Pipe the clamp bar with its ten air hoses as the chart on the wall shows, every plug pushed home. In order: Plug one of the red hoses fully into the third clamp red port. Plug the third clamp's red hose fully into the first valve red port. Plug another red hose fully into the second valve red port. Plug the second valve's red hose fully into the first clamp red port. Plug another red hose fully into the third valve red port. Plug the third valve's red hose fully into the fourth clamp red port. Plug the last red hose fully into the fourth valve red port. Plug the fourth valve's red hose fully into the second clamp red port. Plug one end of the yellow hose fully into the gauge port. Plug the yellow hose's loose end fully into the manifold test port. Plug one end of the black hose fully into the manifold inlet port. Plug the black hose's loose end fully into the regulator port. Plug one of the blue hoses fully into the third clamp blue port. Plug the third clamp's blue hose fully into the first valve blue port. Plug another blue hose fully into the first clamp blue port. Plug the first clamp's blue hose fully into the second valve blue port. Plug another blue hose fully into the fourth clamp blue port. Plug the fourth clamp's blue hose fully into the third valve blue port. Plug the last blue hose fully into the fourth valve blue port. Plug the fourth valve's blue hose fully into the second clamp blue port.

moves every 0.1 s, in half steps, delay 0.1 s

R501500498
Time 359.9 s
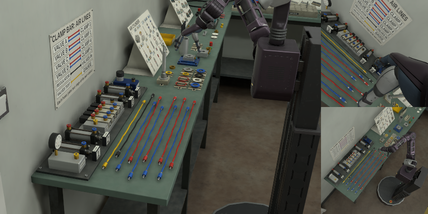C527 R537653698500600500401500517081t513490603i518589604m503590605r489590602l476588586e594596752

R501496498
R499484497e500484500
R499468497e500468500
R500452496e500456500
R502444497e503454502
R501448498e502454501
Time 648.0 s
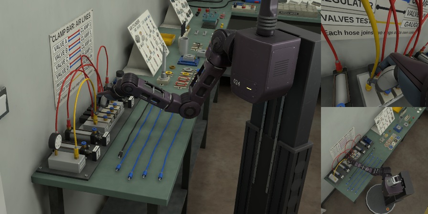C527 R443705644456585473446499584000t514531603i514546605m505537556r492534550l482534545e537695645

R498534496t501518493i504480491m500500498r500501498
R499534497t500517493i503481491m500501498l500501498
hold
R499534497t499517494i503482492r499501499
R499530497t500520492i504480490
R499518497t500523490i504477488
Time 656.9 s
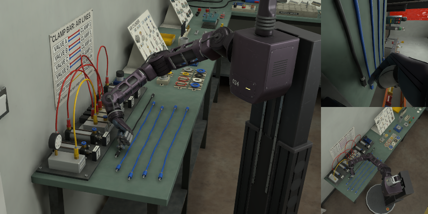C527 R470724607476567430596505472000t509550595i519522591m505538558r492534552l483533548e508660672

Rt503484510i495521515m500498504r500500503l500500503
Rt504485509l500500503
Ri497515508
R501498498t501481504i497518504
R501492498t501480504i497521503m500500501
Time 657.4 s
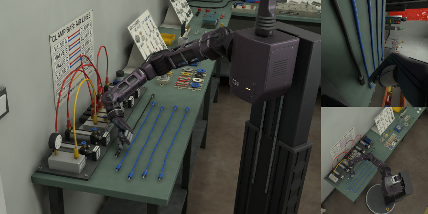C527 R470724607476567430596505472000t507544600i516534602m505536562r492534555l482533550e508660672

R502488497t502480504i497519503
Rt506489502i498514500
hold
R501498498
hold
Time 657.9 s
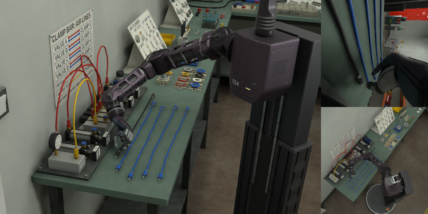C527 R470722607476567430596505472010t512524605i513555605m505537563r492534555l482533550e508659672

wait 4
R501502498
hold
hold
R503500499
hold
hold
R502476501
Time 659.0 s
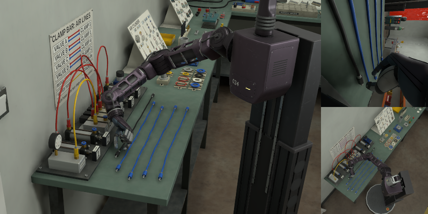C527 R470723607476567430596505472010t512523605i512555605m505537563r492534555l482533550e508660672

R503454502499500497500
R502440504
R503444502499500497500
R503464499
hold
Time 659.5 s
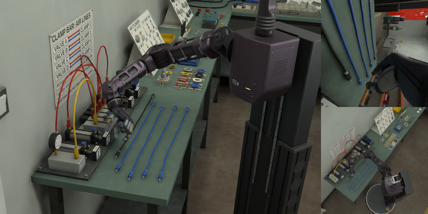C527 R470711608477567429596503471010t512523605i512555605m505537563r492534555l482533550e508654677

hold
hold
R497522501500504500500
R493542500500510500500
R491556499502512501500
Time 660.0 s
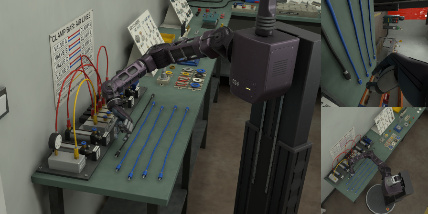C527 R469715608475567430595503469010t512523605i512555605m505537563r492534555l482533550e508656676

R491552499501512503500
R496534500
hold
hold
hold
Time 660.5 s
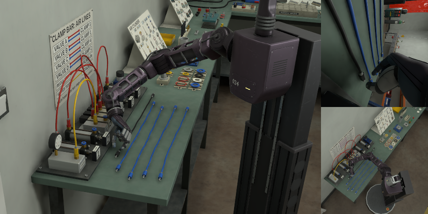C527 R468722608471567431593504464010t512523605i512555605m505537563r492534555l482533550e508659674

R501512494500502500500
R501524491501504498500
R502530492
R502526497
R504520498
R503512499
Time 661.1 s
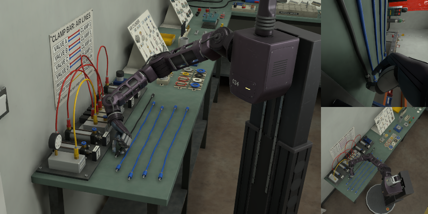C527 R468728607470567432592503462010t512523605i512555605m505537563r492534555l482533550e509663670

R501506498
hold
R501502498500500500500
hold
hold
Rt500506500i500496500
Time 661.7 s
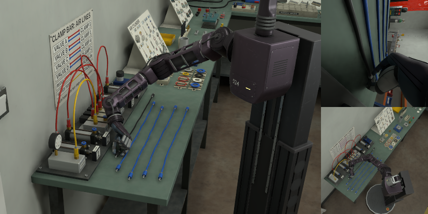C527 R468729607470567432592502462010t512523605i512555605m505537563r492534555l482533550e509664670

hold
Rt500506500
Rt500505500i501495500
Rt501507498i501492498
Rt503522490i504477490m500500498r500500498l500500498
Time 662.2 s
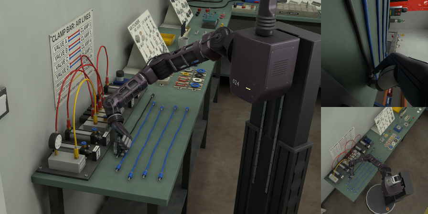C527 R468729607470567432593502462004t512529605i513554606m505537563r492534555l482533550e509664670

Rt505534480i508465479m500500497
Rt506536477i508463476r500500497
Rt505534478i506463475m500500497l501500498
Ri508463476m500500497r500500498
Ri508463477r500500498l501500498
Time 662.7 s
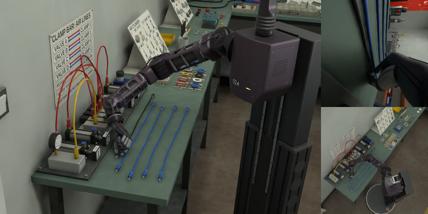C527 R468729607470567432593502462000t513533603i513553605m505537558r492534552l483533547e509664669

Rt505533479m500500497r500500498l500500498
R500500500
R500494500m500500497r500500498l500500498
R501484498i509462475
R503472499t505530482i508464478m500500498r500501498l500501498
R503472499t504523488i506471485m500501498
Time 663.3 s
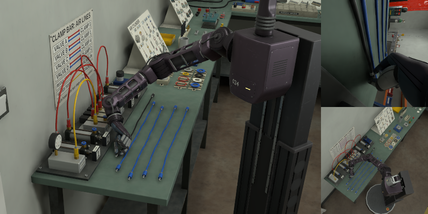C527 R468727607470567432592503462000t513533603i513553605m506537554r492534549l482533544e508662671

Rt502515494i504478491r499501498
Rt500514494i503481492l500501499
Rt499515494r499501499
Ri503482493
hold
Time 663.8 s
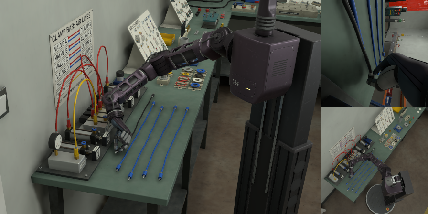C527 R468724607470567432592503462001t515531604i513551605m506538552r491535547l482535542e508661672

hold
Rt499517493r500501500l502497503
hold
hold
hold
